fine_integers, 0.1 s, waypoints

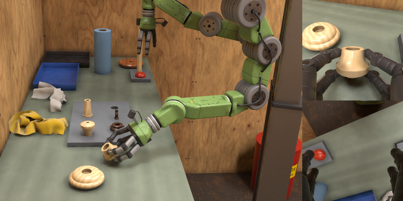R 504 -226 217, 0 0 -100, 0 100 0, 126, tips 18 -74 147, 18 74 147, -18 74 147, -18 -74 147. L 442 454 42, 71 50 -50, 57 -82 0, 35, tips 19 25 146, 18 -26 146, -18 -21 146, -18 20 146. Base. Camera 47 1624 735, 21 -90 -38, -97 -24 4
50403,-22637,21681,-3,-31400,0,12610,1842,-7382,14668,1842,7364,14674,-1842,7364,14674,-1842,-7364,14674,44241,45359,4245,-23694,-7460,-13707,3466,1854,2515,14638,1842,-2551,14649,-1842,-2075,14573,-1842,2047,14604,0,0,0

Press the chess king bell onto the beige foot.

50396,-22657,21680,-2,-31411,-2,12610,1842,-7381,14669,1842,7362,14675,-1842,7362,14674,-1842,-7362,14674,44300,45192,4198,-23701,-7465,-13703,1980,1852,1496,14350,1842,-1051,14249,-1842,-1370,14313,-1842,1316,14328,-22,-11,-1
